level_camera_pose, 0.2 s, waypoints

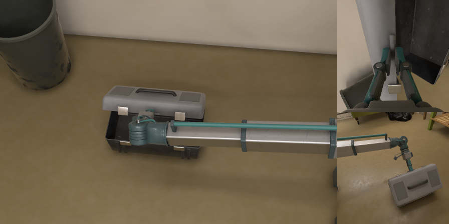R -142 1525 873, 9 70 71, -9 72 -69, 8. Camera 1808, -4 87 50, 100 5 0
R464881468509570571491572431008

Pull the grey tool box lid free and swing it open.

R465874478507584554489555417000
